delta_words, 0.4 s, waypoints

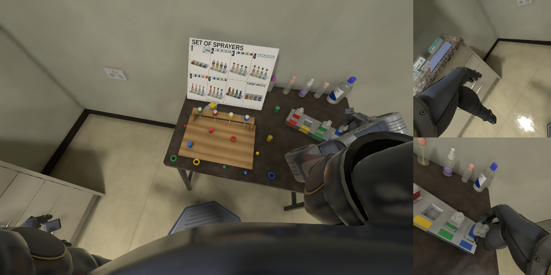R 620 648 387, -1 100 2, 57 -1 82, 28, tips 15 26 124, 24 69 125, 6 69 125, -11 43 56, -22 42 51. L -453 578 -13, 0 100 0, 79 0 -61, 96, tips 15 12 123, 21 -106 124, 4 -106 125, -13 -107 122, -28 -104 102. Base. Camera 742, 0 88 47, 100 0 0

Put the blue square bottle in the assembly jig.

R left 1 down 10 near 1 close 15t502526491i498486496m499487495r500500500l501499501 L right 0 B500500500
